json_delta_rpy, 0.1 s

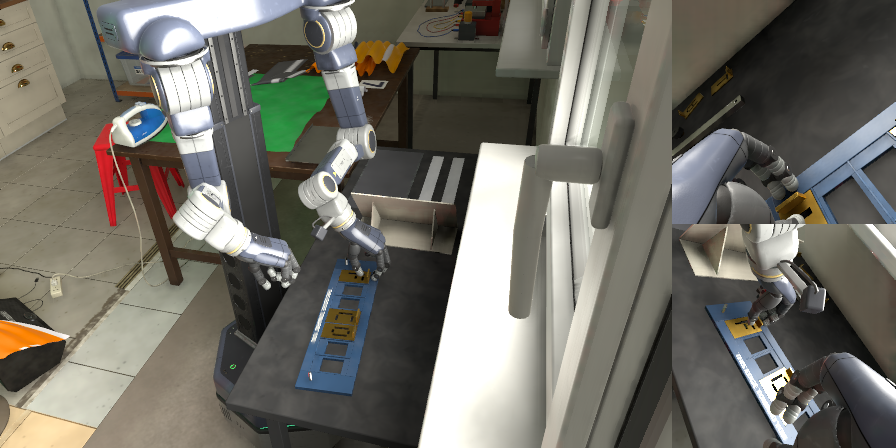R 306 -237 851, 0 1 -100, 50 87 0, 20, tips 15 29 124, 23 64 126, 6 65 125, -10 40 66, -21 39 59. L 354 -5 745, -4 0 -100, -88 -47 4, 20, tips 15 -29 124, 24 -64 126, 6 -65 126, -10 -40 62, -21 -40 57. Base. Camera 1010 -740 1579, -58 57 -57, 73 67 -7

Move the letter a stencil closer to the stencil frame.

{"left": {"grip": 0.22, "ring": {"ring_x": 0.0, "ring_y": 0.1, "ring_z": 1.7}}}
